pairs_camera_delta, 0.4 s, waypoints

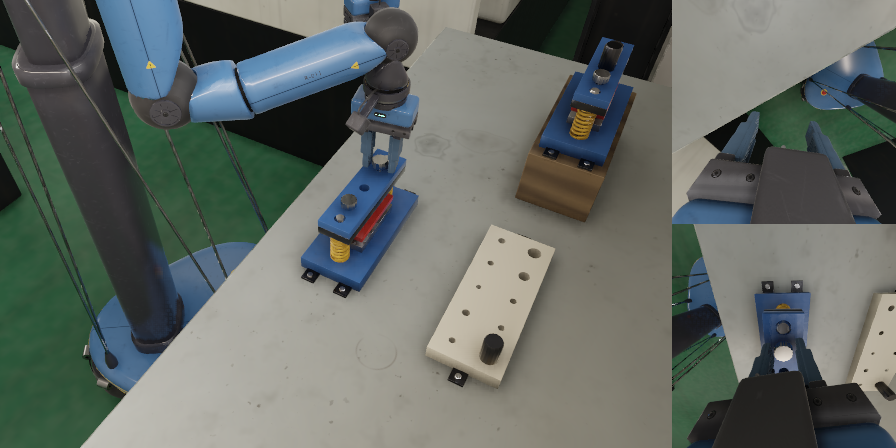R 73 -106 999, -1 68 73, 94 25 -23, 33. L 66 -342 1203, -1 68 73, -94 25 -24, 68. Base. Camera 789, 0 -69 -73

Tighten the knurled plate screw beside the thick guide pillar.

R: position x=-1 y=+0 z=+0 rotation rx=+0.4 ry=-37.6 rz=-40.4 | base forward=+0 left=+0 turn_left=+0.0
